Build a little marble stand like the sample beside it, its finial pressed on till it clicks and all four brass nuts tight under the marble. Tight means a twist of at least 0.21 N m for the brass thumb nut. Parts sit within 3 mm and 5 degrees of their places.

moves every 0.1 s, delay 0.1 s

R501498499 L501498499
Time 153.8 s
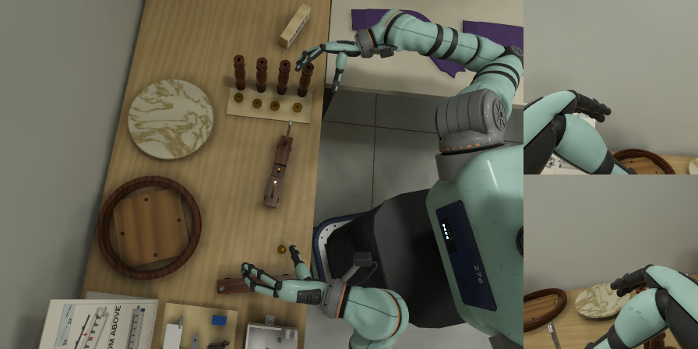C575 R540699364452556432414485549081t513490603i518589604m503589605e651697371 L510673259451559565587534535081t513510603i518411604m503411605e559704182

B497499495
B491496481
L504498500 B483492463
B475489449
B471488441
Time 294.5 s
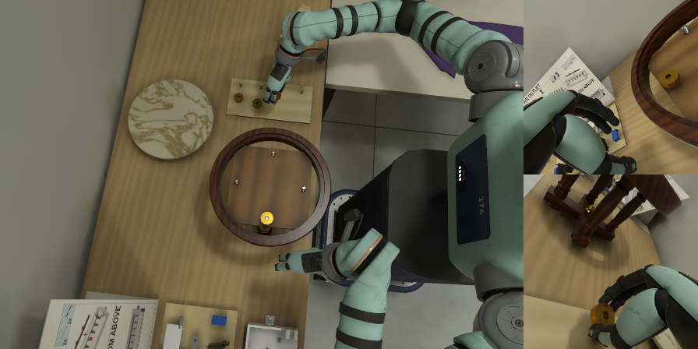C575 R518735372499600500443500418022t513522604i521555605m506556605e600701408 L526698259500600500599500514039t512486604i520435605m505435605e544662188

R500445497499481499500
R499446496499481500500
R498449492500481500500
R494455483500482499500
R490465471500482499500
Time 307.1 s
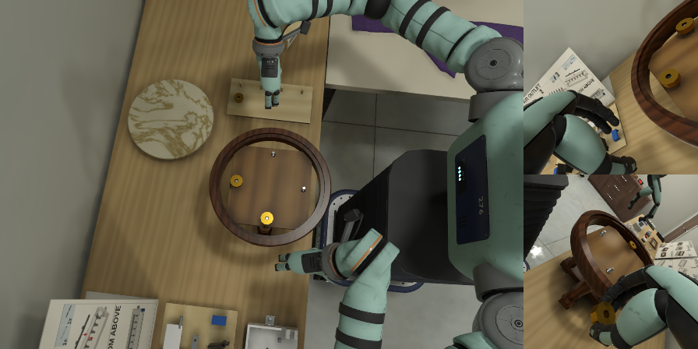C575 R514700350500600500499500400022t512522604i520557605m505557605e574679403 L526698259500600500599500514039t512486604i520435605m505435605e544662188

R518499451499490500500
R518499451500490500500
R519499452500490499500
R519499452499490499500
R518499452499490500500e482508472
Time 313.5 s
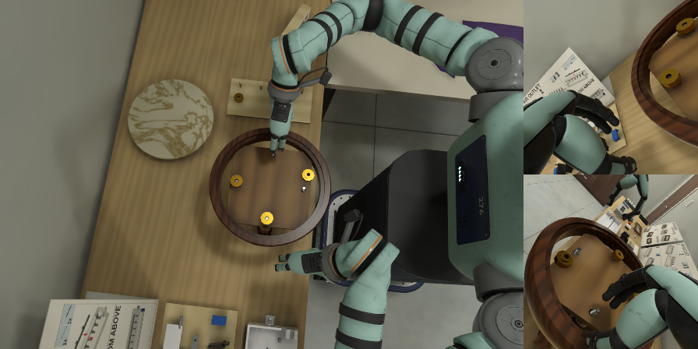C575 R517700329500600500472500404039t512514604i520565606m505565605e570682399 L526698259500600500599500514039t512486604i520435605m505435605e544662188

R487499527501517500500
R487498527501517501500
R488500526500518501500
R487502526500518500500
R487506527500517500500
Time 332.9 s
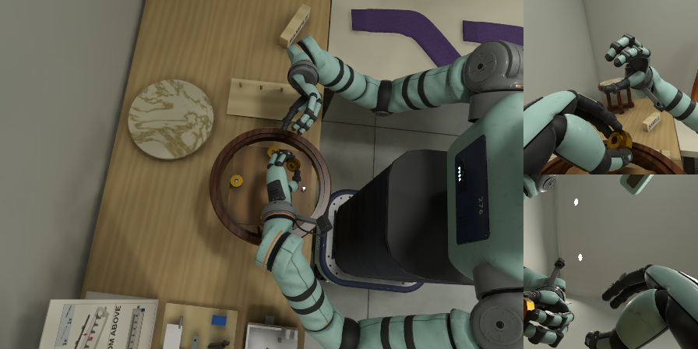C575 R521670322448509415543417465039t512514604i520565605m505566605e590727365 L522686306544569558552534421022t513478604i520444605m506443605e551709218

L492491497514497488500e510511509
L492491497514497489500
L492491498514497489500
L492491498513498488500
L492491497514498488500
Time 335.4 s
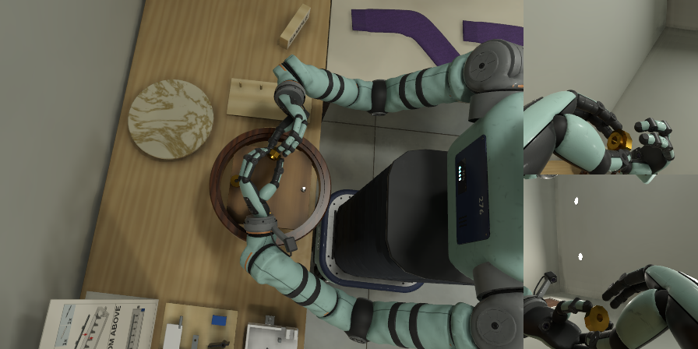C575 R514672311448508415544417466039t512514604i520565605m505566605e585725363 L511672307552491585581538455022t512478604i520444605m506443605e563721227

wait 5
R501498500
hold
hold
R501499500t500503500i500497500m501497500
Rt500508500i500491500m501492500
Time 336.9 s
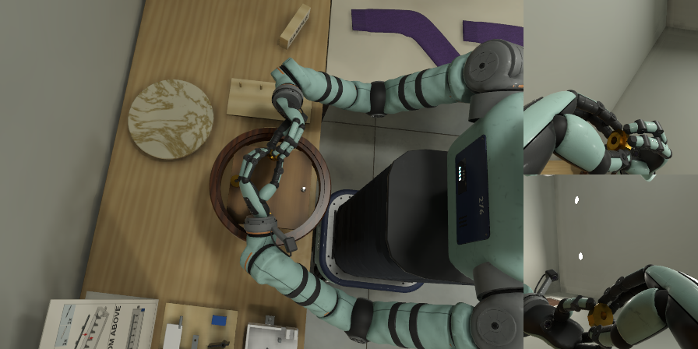C575 R513672309448508415543417466023t512520605i521555606m506555606e584724362 L511672306552491585581538455022t512478604i520444605m506443605e563721227

Rt502514496i499494498m499495498 Lt503488497m499506498
Rt502515496i499493498m499494498
Ri499491498m500493498
hold
Rm500494498
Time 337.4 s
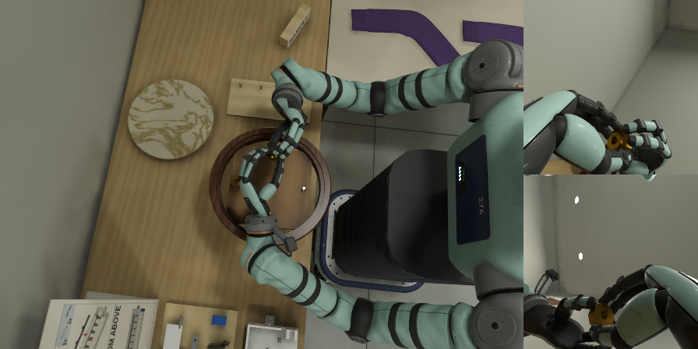C575 R513672309448508415543417466021t513521604i521556606m505555605e584724362 L511672307552491585581538455022t513478604i520444605m505443605e563721227

hold
Lt501491498i499505499m500504499
Lt500497500i500502500m500501500
Lt500501500i500499500m500499500
Lt500501500i500499500m500499500
Lt500501500i500498500m500498500
Lt500502500i500497500m500497500
Lt500506500i500493500m500494500
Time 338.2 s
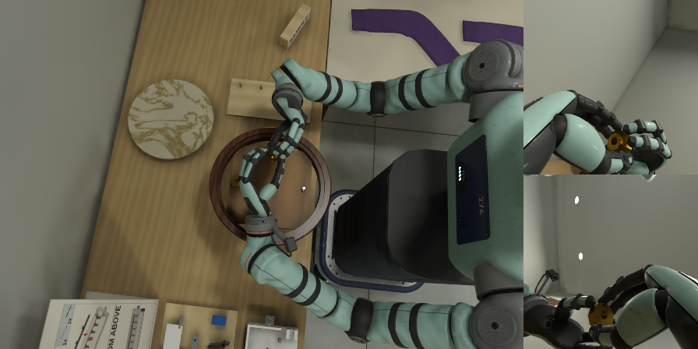C575 R513672309448508415543417466021t513521604i521555606m505555605e584724362 L511672306552491585581538455026t512480604i520442606m505442605e563721227

Lt500507500i500493500m500494500
Lt500505500
Lm501498500
hold
hold
hold
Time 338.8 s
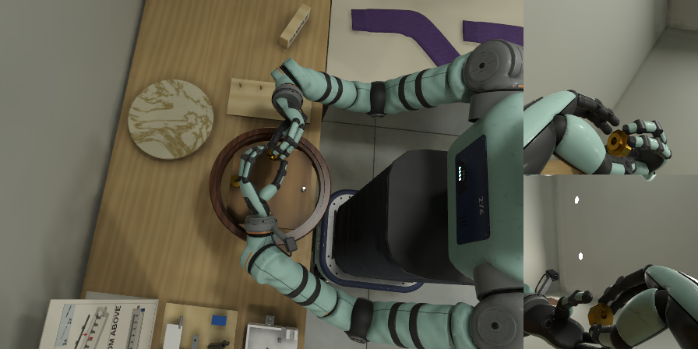C575 R513672309448508415543417466021t513521604i521555606m505555605e584724362 L511672307552491585581538455039t512487604i520435606m506435605e563721227

hold
R502498501 L501499498
R506499505503500499500 L496500489499500500500
R510501508506499497500 L491502481497500501500
R510503504510498496500 L492503481492499504500
R509505498514497495500 L497504486487498506500
R508506495516497493500 L500504490484497506500
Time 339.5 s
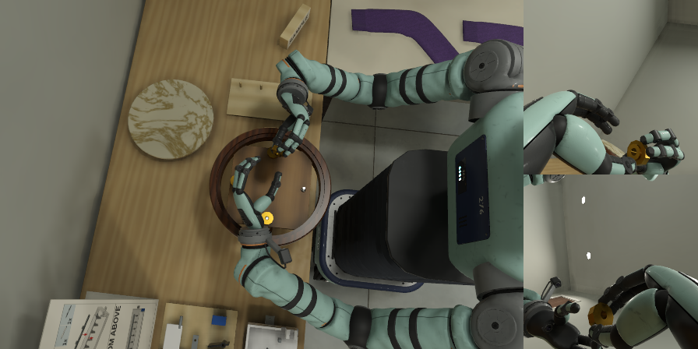C575 R516673312449518416541419459021t513521604i521555606m505555605e585723369 L508674300551497586580537453039t512487604i520435606m506435605e561719222

R508506494517497493500 L502504492484497507500
R508506494516496494500 L502503493484498507500
R507507495516496493500 L502504494484498507500
R507506495516497493500 L503504494484498507500
R507506494516497494500 L503504494483498507500
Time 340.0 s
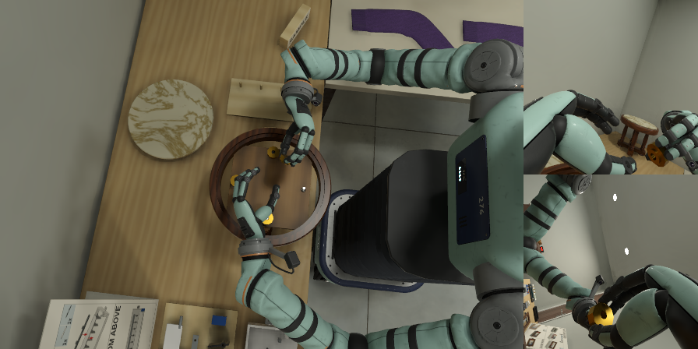C575 R520679309459549423534430437021t513521604i521555606m505555605e581714382 L508678296545530584578532446039t512487604i520435606m506435605e556711209

R507507493516497494500 L503504494483498507500
R508507494516497493500 L503504494484498507500
R508506494517497493500 L502504494484498507500
R507506494516497493500 L502504494484497506500
R507507494516497494500 L503504494484497506500
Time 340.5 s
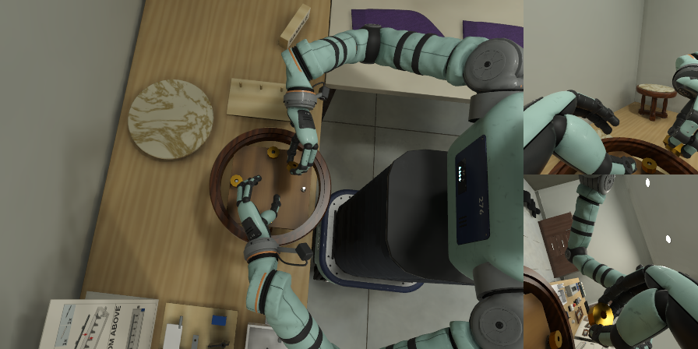C575 R524685306471576441530449419021t513521604i521555606m505555605e574701390 L509683292536560571577524441039t512487604i520435606m506435605e552701200

R507507493516497494500 L503504495484498507500
R507507493516497493500 L503504495484498507500e491483497
R507507493516497493500 L503504495484498507500e492484498
R507507493516497494500t501514496i498491497m500495498 L503505495484498507500e491482499
R507507493516497494500 L503505496483498507500e491481500
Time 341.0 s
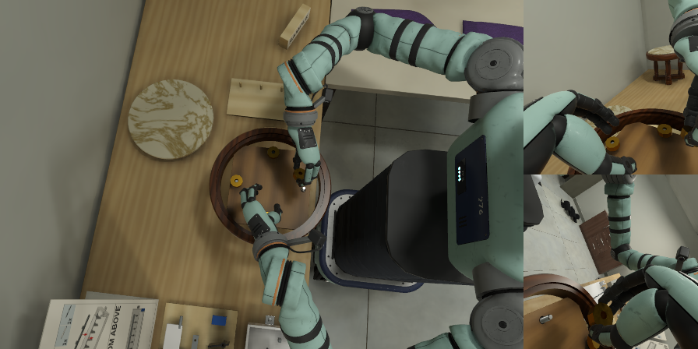C575 R527690303485593466530472409021t513521604i521555606m505555605e565687390 L509687289524583551577516439039t512487604i520435606m506435605e548691196

R508509493516497493500 L503505495483497507500
R507511494516497493500 L503505495484498506500
R506515495514497495500 L503506496484498506500
R505518496510498496500 L503507496484498507500
R504520498506499498500 L503509496484498507500
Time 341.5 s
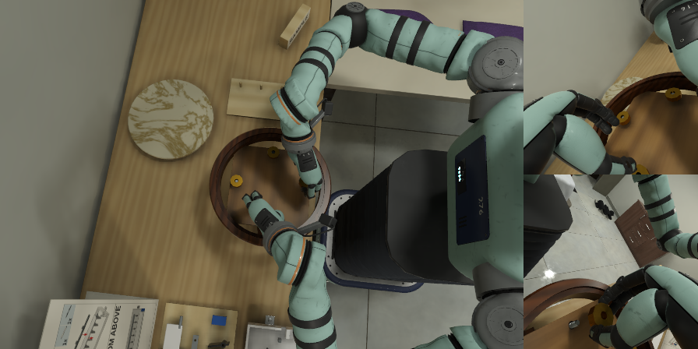C575 R531698301498600495533496406021t512521604i521555606m505555605e557677383 L510691285510597523579506439039t512487604i520435606m506435605e543681196

R502518499 L503511496485498506500
R501510500 L503516498489498504500
L502519499494499503500
L501512499
L501503500
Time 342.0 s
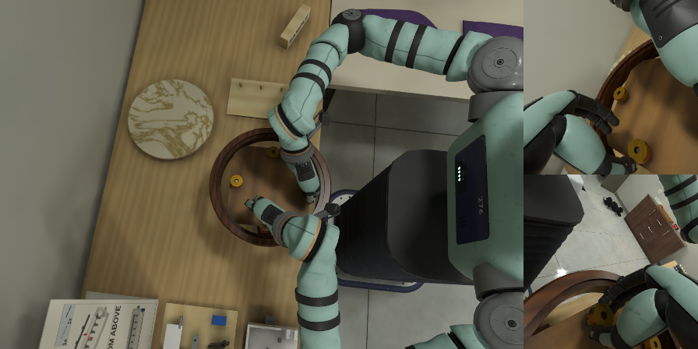C575 R531706300500600500534500406021t512521604i521555606m505555605e556680381 L510700283500600500581500441039t512487604i520435606m506435605e541678198

L502499500
hold
R502499500
R501500500
R501501499
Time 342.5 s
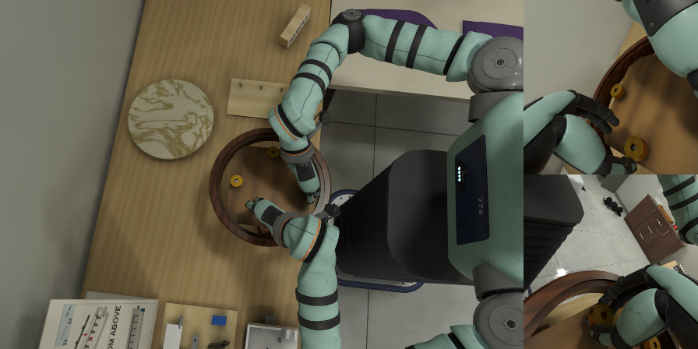C575 R532706300500600500534500406021t512521604i521555606m505555605e556680381 L510701282500600500581500441039t512487604i520435606m506435605e541679198

R501502499
R501502499
R501500500
hold
hold
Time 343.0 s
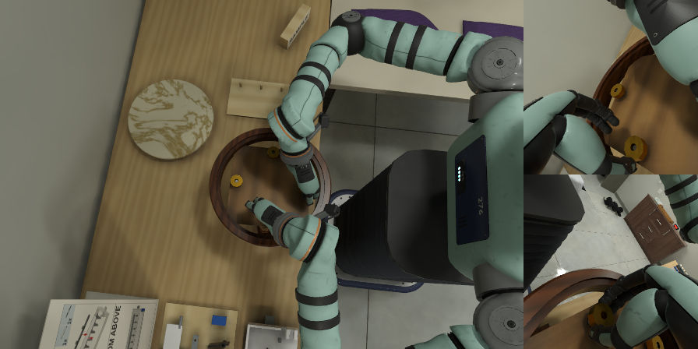C575 R531707300500600500534500406021t512521604i521555606m505555605e557681381 L510701282500600500581500441039t512487604i520435606m506435605e541679198

hold
R501501500
R501503500
R501503500
R502502500
R502501500
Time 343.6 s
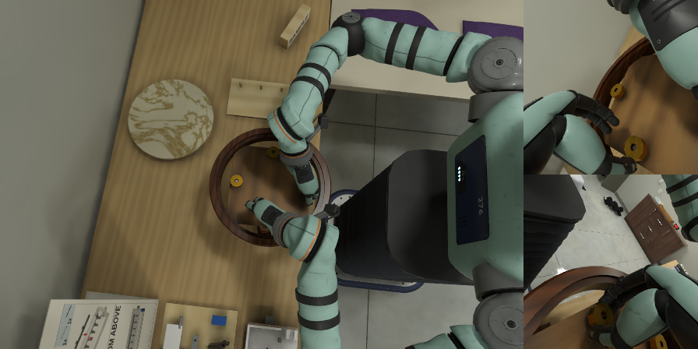C575 R531709300500600500534500406021t512521604i521555606m505555605e557681381 L510701282500600500581500441039t512487604i520435606m506435605e541679198

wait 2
Rt501507499i499495499m500498499
R501498500t500501500i500500501m500500501
Rt500499500i500501500m500501500 L501498500
Rt500499500i500502500m500502500
Rt500498499i500502499m500502499
Rt500498500i500503500m500503500
Rt501493500i500509500m500509500
Rt501494500i500508500m500508500
Rt501497500
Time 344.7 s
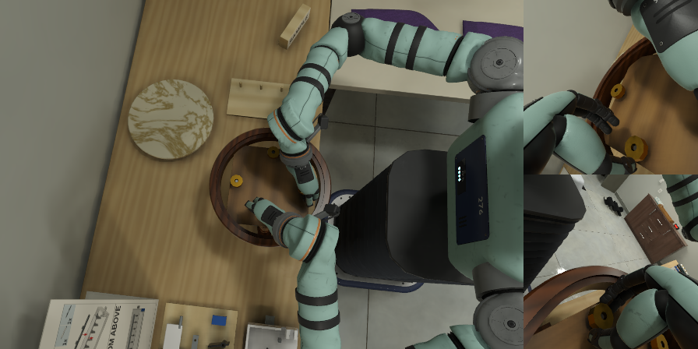C575 R531709300500600500534500406031t512517604i521560606m505560605e557682381 L510701282500600500581500441039t512487604i520435606m506435605e541679198

hold
Ri499500500
hold
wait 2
R501490501 L501499500500497500500
R500477502 L501500500500491500500
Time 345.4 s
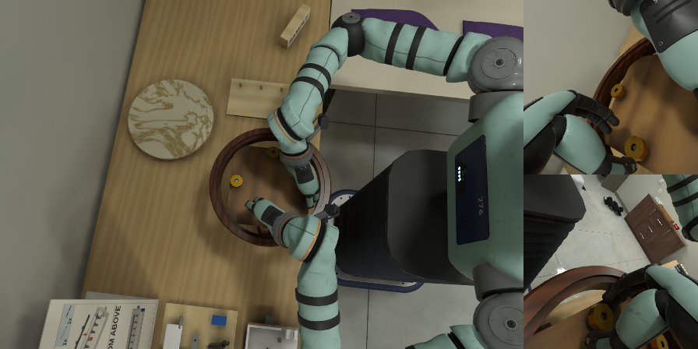C575 R531709300500600500534500406039t513513604i520565606m505565605e557682381 L510701282500600500581500441039t512487604i520435606m506435605e541679198

R493475511500499500500 L502500501500487500500e497499507
R480484527500496500500 L502500501500485500500
R471493538500495500500 L501500500500483500500
R468498541500495500500 L500501500499482500500
R473502534500495500500 L501500501500482500500
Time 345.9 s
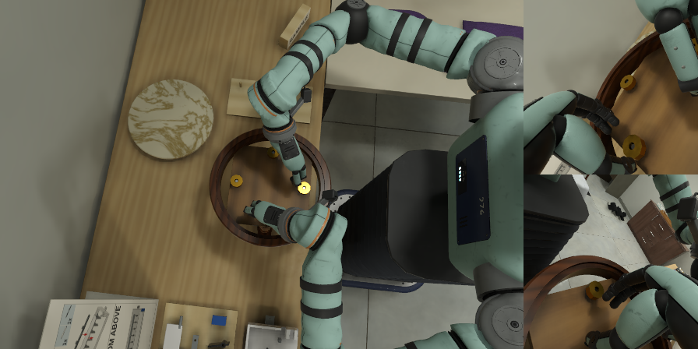C575 R521701312500600500539500408039t513514604i520565606m505565605e557674384 L510702282500600500594500466039t512487604i520435606m506435605e540677201

R482509523500497500500 L501500500500483500500
R491510512 L502500499500483500500
R498504504501499501500 L502500499500483501500
L502500500500483501500
L501500500500483500500
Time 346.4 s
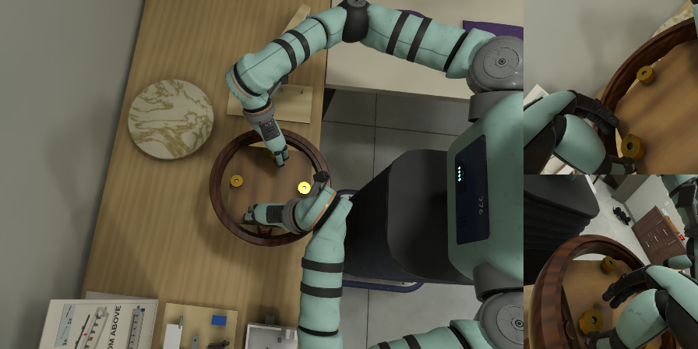C575 R514704321500600500544500410039t513514604i520565606m505565605e557674385 L510703282499600500600501499039t512487604i520435606m506435605e536671207

R501499500 L501500500500484500500
L501500500500485500500
L501499500500490500500
L502499500500496500500
hold
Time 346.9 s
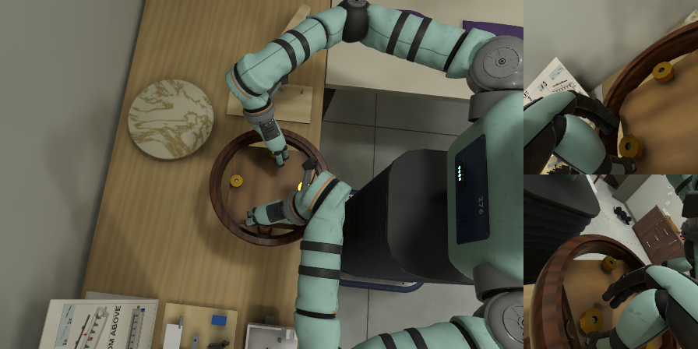C575 R514704322500600500544500410039t513514604i520565606m505565605e557674385 L510704283500600500597500524039t512487604i520435606m506435605e534663213

hold
hold
R501504500e500508497 L501504500e500510501
R501509501 L501509501e501515502
R501511500 L502511500
R502510499 L502509500500500500500
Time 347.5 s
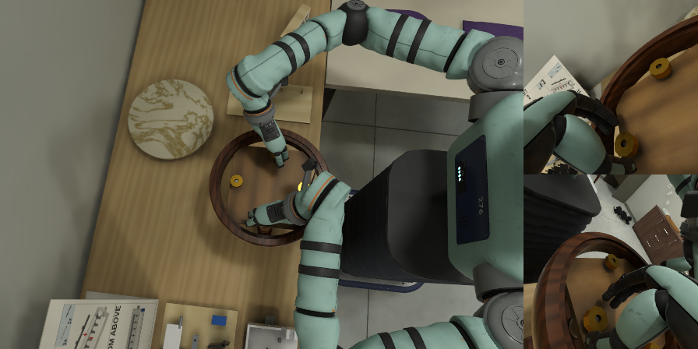C575 R514706322500600500543500410039t513514604i520565606m505565605e557677385 L510707283500600500597500524039t512487604i520435606m506435605e534666214

R502505499 L502505500
hold
L501499499
hold
Rt500502500i500497500m500497500 Lt500497500i500504500m500503500
Rt500508500i500491500m500492500 Lt500491500i500509500m500508500
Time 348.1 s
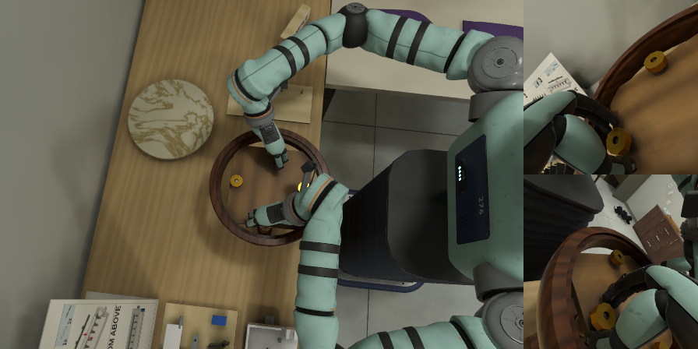C575 R514710322500600500544500410039t513514604i520565606m505565605e558679385 L510710283500600500597500524039t512487604i520435606m506435605e534668214

Rt500512500i500487500m500488500 Lt500488500i500513500m500512500
Rt500511500i500488500m500488500 Lt500488500i500509500m500511500
Rt500509500i500496499m500495500 Lt500499500m500503500
Rt500502499i500497499m500499499 Lt501496498i499503498m500502498
Rt501508498i499495498m500497498 Lt501491497i499506498m499504497
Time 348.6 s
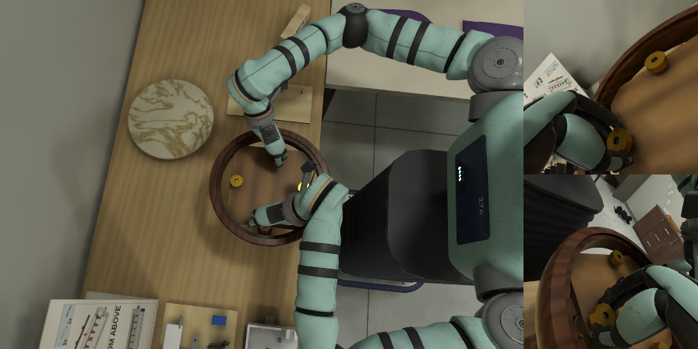C575 R514709321500600500544500410023t512521605i520556606m505556606e558678385 L510709282500600500597500524024t512480605i521444606m506443606e534668214

Rt501512496i499491498m500494497 Lt501486496i498507497m499506497
R501499500500501500500 L502498500500501500500
R501499500500506500500t501514496i499489497m499492497 L502498500500506500500t501489497i499507498
R501498500500512500500 L501498500500512500500t500492498i499506499m500505499
R501498500500521500500t502513497 L501498500500520500500
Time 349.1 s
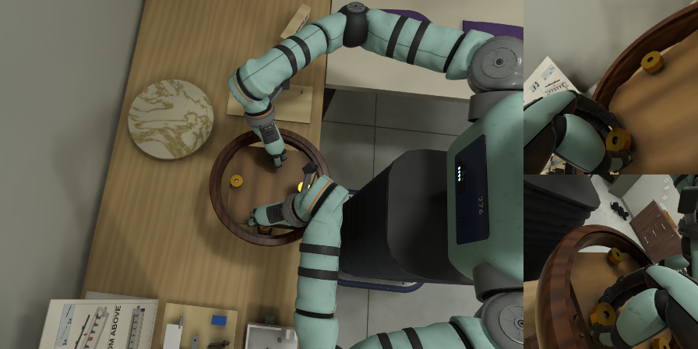C575 R514710322500600500535500406021t512522604i521555606m505556605e559679386 L510710283500600500599500514022t513478604i520444605m505443605e535670212

R501499500500530500500 L501498500500529500500
R501499501500537500500 L502498500500538500500t500491498
R501499501500543500500 L501499499500543500500t500489498m500505498
R501499501500546500500t504514496m500494498 L501499500500546500500t500488497i500507498
R501499501499546501500e512498514 L501499500501546500500t500487497i499508498m500506498e513513481
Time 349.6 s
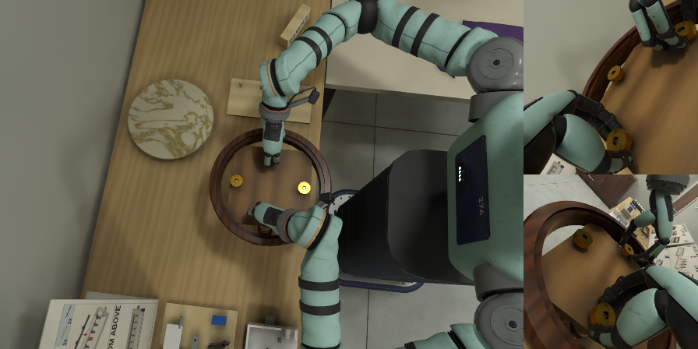C575 R514710321501600501472501404021t512521604i521555606m505555605e566680395 L510710283501600499588499453022t513479604i520444606m505444605e541679201

R501499501499546501500 L500499500501546500500
R502499501500546500500 L500499500500546500500
R502499501500546500500e493495494 L500499500500546500500e499506505
R501499501500546500500 L501499500501546499500
R501499501500547500500 L501499501500546499500
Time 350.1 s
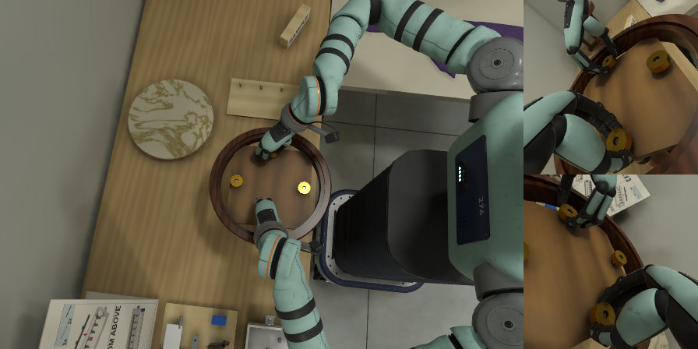C575 R514710322501600500408500461021t513522604i522556606m505555605e568677398 L510710283500600499519499402022t513479604i520444606m505444605e544683196

R502499500500547500500 L501499501500546500500
R502499500501546500500 L502499501500547499500
R501498500501542500500 L502499501499544499500
R501498500501526501500 L502498501500527500500
hold
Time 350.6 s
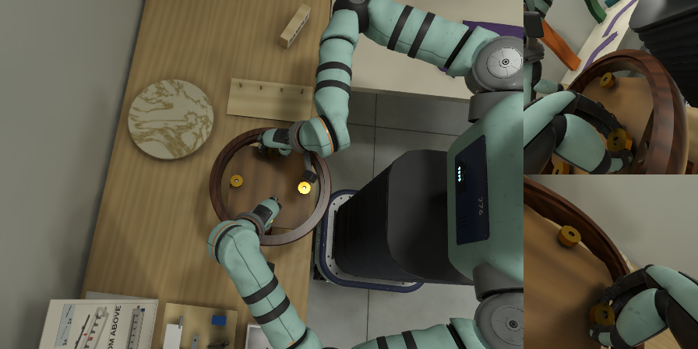C575 R514710322500600499409500541021t513521604i521555606m505555605e556668386 L510710283500600500441500420022t513479604i520444606m505445605e538681209

R502498500501502500500 Lt499488497i500506498m500503498
Lt499490498m500503499
Li500505499
Rt502511498i498492498m500496499 Lt500491498i499504499m500502499
R501498500500499500500t501504500i499497500m500499500 L502499501499499500500t500497500i500501500m500501500
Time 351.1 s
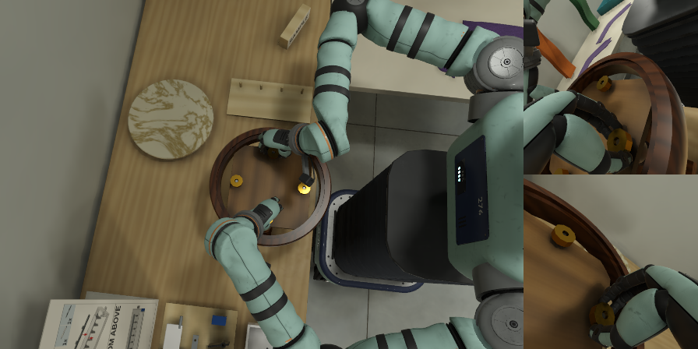C575 R514710322499600500411500545021t513521604i521555606m505555605e555666384 L510710283500600500438500421022t512480604i520445605m505445605e537680210

R501498500500496500500t500499500i500501500m500501500 L502499500499497500500t501500500i500499500m500499500
R501499501500487500500t500499500i500501500m500501500 L501498500500489500500t500501500i500498500
R501499500500477500500t500498499i500502499m500502499 L501499500500478500500t500501500i500498500m500498500e507510487
R502499500500464500500t500498500i500502500m500503500 L501499500500465500500t500502500i500497500m500497500
R502499500500453500500t500495500i500507500m500506500 L501499500500456500500t501505500i500493500m500494500
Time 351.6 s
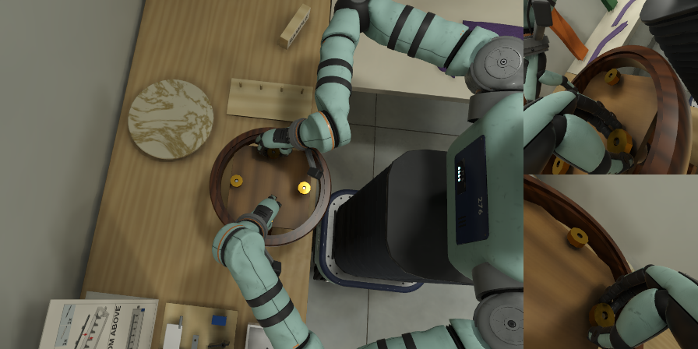C575 R514710322500600500402500519026t513519604i521557606m505557605e558670388 L510710283500600499460499408027t512482605i520443605m505443605e539682207

R501499500500449500500t500496500m500507500 L501498499500452500500t501504500
R501499500499448500500t500498500i499505499m500505500e521514518 L501498499501451501500t501502500m500496500e510500480
R500498500499448500500 L501498499501451501500
R500498500499448500500 L501499499501451500500
R500499500499449500500 L501499500500451500500e495495506
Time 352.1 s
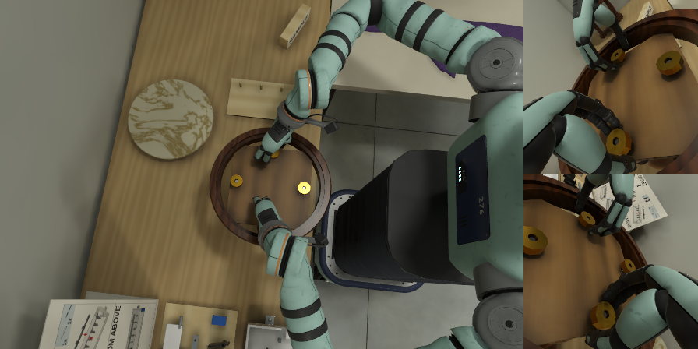C575 R514710322500600501430501429036t513515604i520564605m505564605e569678399 L510710283500600499550499413036t513485605i520436605m505437605e544682195

R500499500499449500500e490508486 L501499500500451500500
R501498499499448500500 L501498500500451501500
R501498498499447500500 L501498500500451501500
R502498499500448499500 L502498500500451500500
R502498499500452500500 L502498500499455500500
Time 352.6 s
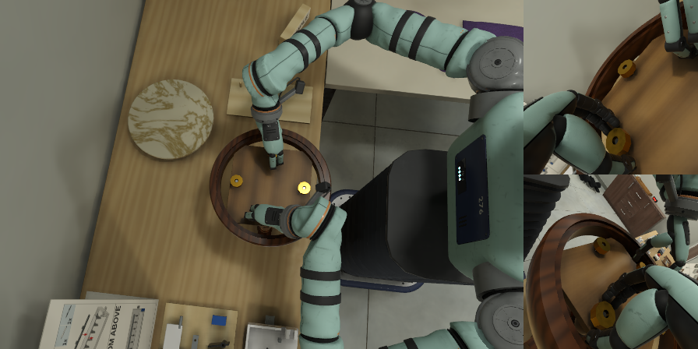C575 R514710322500600500522500402036t513515604i520564605m505564605e563680391 L510710283501600501599499490036t513485605i520436605m505437605e539676204

R501498499500470500500 L501497500498472501500
R501498499501490500500
L502498499499498500500
hold
hold
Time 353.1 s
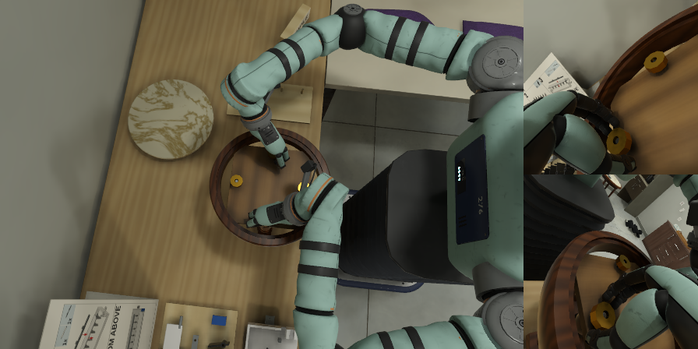C575 R514710322500600499555499417036t513515604i520564605m505564605e556677382 L510710283499600500597501524036t513485605i520436605m505437605e534667214

R501499500500501500500t500503500i500498500m500498500 L501499500500502500500t500495500i500503500m500503500
R501499500500504500500t500509500i500492500m500492500 L501499500500505500500t500490500i500509500m500508500
R501498499500511500500t500512500i500489500m500489500 L501498500500511499500t500487500i500513500m500512500
R502498499500519500500t500510500i500489500m500489500 L501498500500519500500t500496499i499502499m500502499
R502499500501532500500t500502499i499501500m500501500 L501499499500532500500t501492498i499502499m500502499
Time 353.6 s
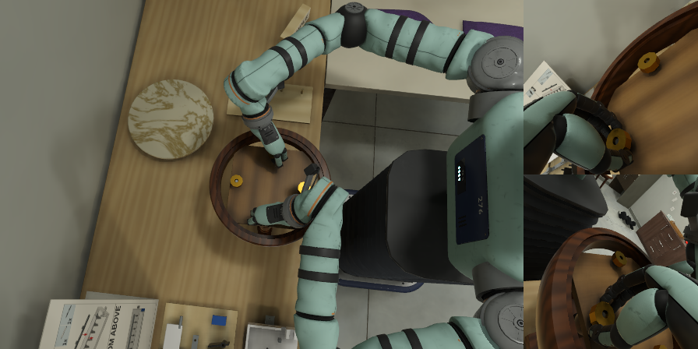C575 R514710321500600499545500410023t512521605i521557605m505556605e557677384 L510710283500600500599500511023t513479605i521443606m505443606e535669212

R501499500500544500500t502508497i499500499m500500498 L502499499500544500500t501486496i499503498m500503498
R501499501499549500500t503513495i498498498m500498497 L501499499500549500500t500486496i499506498m500505498
R501499501499550500500t503513497e519503522 L500499500501550500500i499507498m500506498
R501499500500550500500t503513497i499494499m500494499 L500499500501550500500m500507498e513513483
R502498499500550500500 L501499500501550500500t500487496m500506498
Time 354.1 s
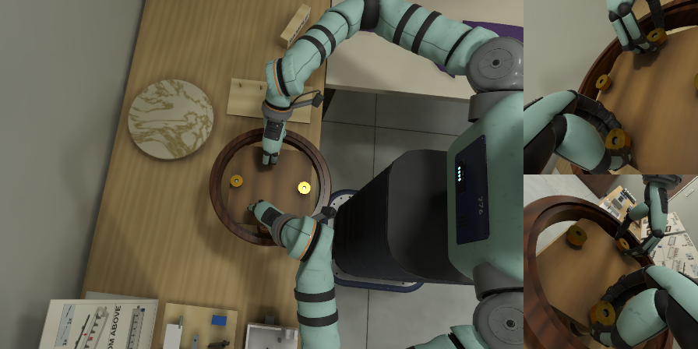C575 R514710322500600501461501408022t512523604i520558605m505557604e567679397 L510710283501600499573499432022t513477604i520443605m505443605e542680197

R502498499499550500500e501494503 L500499500501550500500
R501499500499550501500 L500499500501550500500
R501499500500550501500 L501498501500550500500e491504520
R501499499500551500500 L501498501500550500500
R501499499500551500500 L501499501500550499500
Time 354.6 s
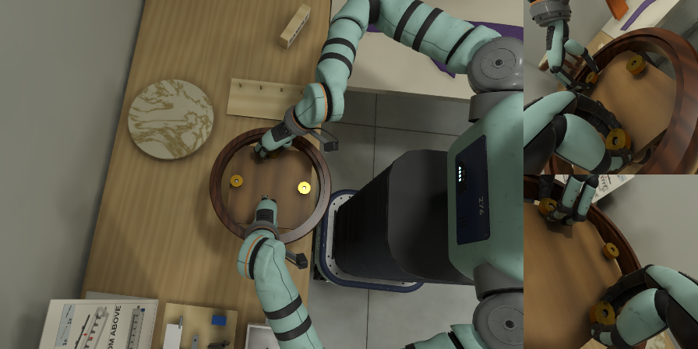C575 R514710322501600500402501479022t512523604i520557605m505556605e566675397 L510710283500600499487499401022t513478604i520443605m505443605e543683199

R501498500501547501500 L502499502500547499500
R500498500501529501500 L502498502500530500500
hold
hold
Lt498485496
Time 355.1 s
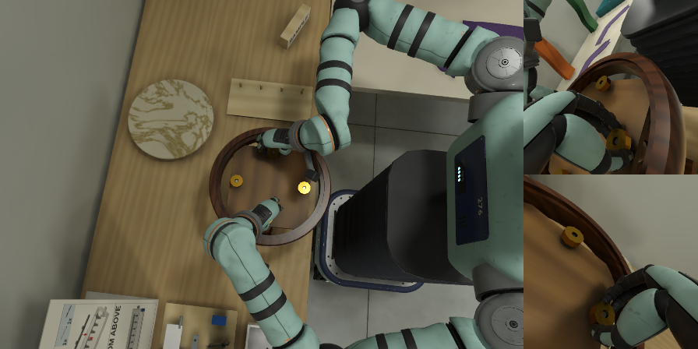C575 R514710322500600499406500533022t511522604i520557605m505556605e557668387 L510710283500600501437501422022t514478604i520444605m505444604e537680211

Rt503510498i500496499m500497499 Lt499489497i500503499m500503499
Rt501503500i500499500m500499500 L502498501499499500500t500496499i500501500m500501500
R501499500500497500500t500499500i500501500m500501500 L502498501499497500500t500501500i500499500m500499500
R501499500500487500500t500499500i500502500 L502498501500488500500t500501500m500499500
R501499500501476500500t500499500i500502500m500502500 L501499501500477500500t500501500i500498500m500498500
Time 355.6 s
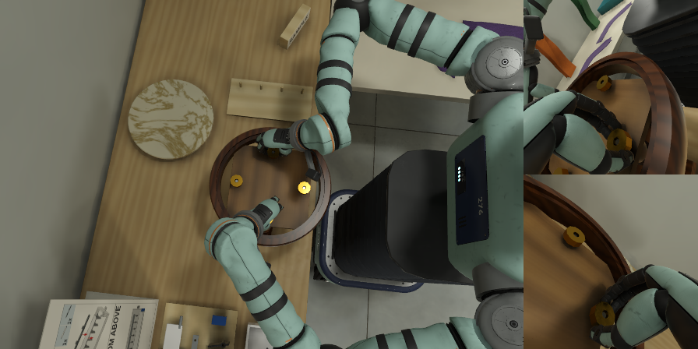C575 R514710322500600499404500528024t511521604i520558605m505557605e557669387 L510710283500600500441500419025t514480605i520443605m505443605e537680210

R501499500501465500500t500498500i500503500m500503500 L501499500499465500500t500501500i500497500m500497500
R501499500500456500500t500495500i500505500m500506500 L502499499499455500500t500504500i500495500m500495500
R501498501499451500500t501494500i500504500 L502498499500451500500t500505499m500495500e513505475
R501498501499450500500t501496500e518511515 L501498500501451501500t500503500
R500499500499451501500t501499500 L501499500501451501500i500498501
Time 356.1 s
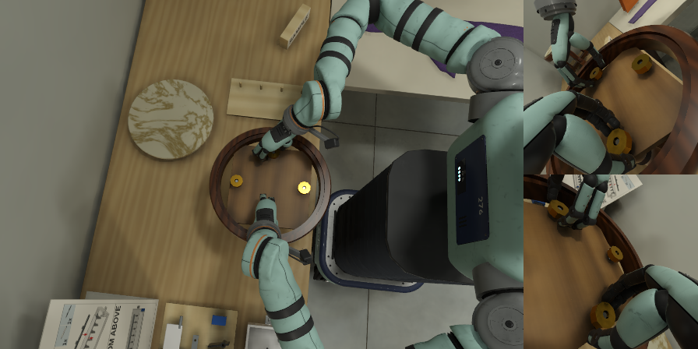C575 R514710322501600500411501454035t512515605i520563605m505563605e567675398 L510710283500600499514499401034t513485604i520438605m505438605e543682198

R500499500499451500500 L501500499500451500500
R500499500500451500500 L501499499500451500500e495495506
R500498499499451500500e487507484 L501498499500451501500m501499501
R501498499499450500500 L501498500500451500500
R502499499500450500500 L501498500500451500500
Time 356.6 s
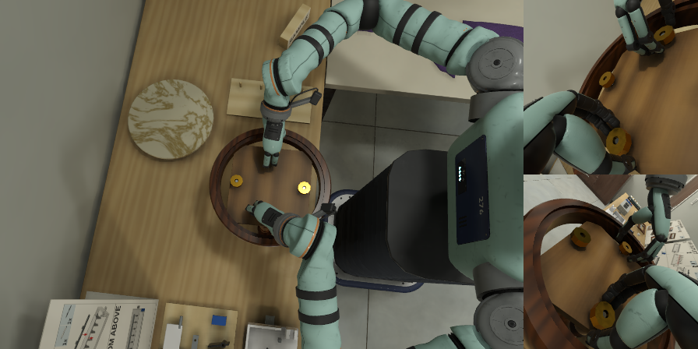C575 R514710322500600500486500401036t512515605i520563605m505563605e567679396 L510710283501600500589499454036t513485605i520436606m505436605e542679198

R502498499500451500500 L502498500499451501500
R501498499500455500500 L502498500499455501500
R501497499501472500500 L501498500499472501500
R502498499501490500500
R502498499
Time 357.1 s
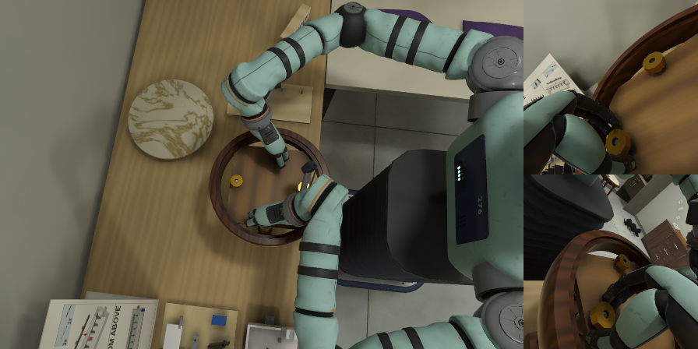C575 R514710322500600499555499417036t512515605i520563605m505563605e556676383 L510710283499600501597500524036t513485605i520436606m506436606e534668213

hold
L501498499
hold
R501499500500501500500t500506500i500495500m500495500 Lt500494500i500507500m500506500
R501499500500502500500t500512500i500489500m500489500 L502499500500502500500t500488500i500512500m500512500
